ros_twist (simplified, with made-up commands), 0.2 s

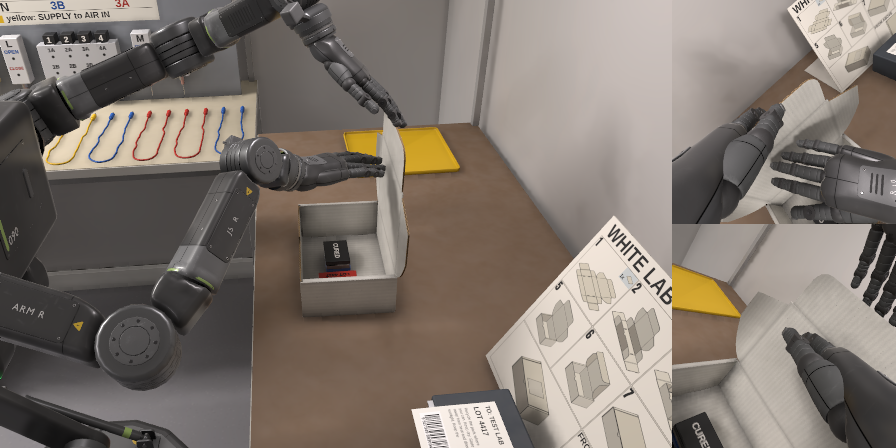R 603 47 171, 30 21 -93, 76 54 37, 30, tips 56 104 75, 27 143 97, 4 154 102, -17 142 101, -40 122 85. L 613 79 309, -19 -12 -97, -96 23 16, 30, tips 55 -104 74, 27 -143 96, 4 -153 102, -18 -145 97, -40 -123 85. Base. Camera 553 -842 720, 5 83 -56, 100 -7 -1

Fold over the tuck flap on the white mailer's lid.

right_twist: {linear: {x: 0.000, y: 0.000, z: 0.000}, angular: {x: 0.00, y: 0.00, z: 0.00}}
right_gripper: {position: 0.030}
right_thumb: {thumb_x: 0.000, thumb_y: 0.000, thumb_z: 0.000}
right_index: {index_x: 0.000, index_y: 0.000, index_z: 0.000}
right_middle: {middle_x: 0.000, middle_y: 0.000, middle_z: 0.000}
right_ring: {ring_x: 0.000, ring_y: 0.000, ring_z: 0.000}
right_little: {little_x: 0.000, little_y: 0.000, little_z: 0.000}
left_twist: {linear: {x: -0.034, y: 0.002, z: -0.015}, angular: {x: 0.00, y: 0.00, z: 0.00}}
left_gripper: {position: 0.030}
left_thumb: {thumb_x: 0.000, thumb_y: 0.000, thumb_z: 0.000}
left_index: {index_x: 0.000, index_y: 0.005, index_z: 0.005}
left_middle: {middle_x: 0.000, middle_y: 0.000, middle_z: 0.000}
left_ring: {ring_x: 0.000, ring_y: 0.000, ring_z: 0.000}
left_little: {little_x: 0.000, little_y: 0.000, little_z: 0.000}
cmd_vel: {linear: {x: 0.000, y: 0.000}, angular: {z: 0.00}}
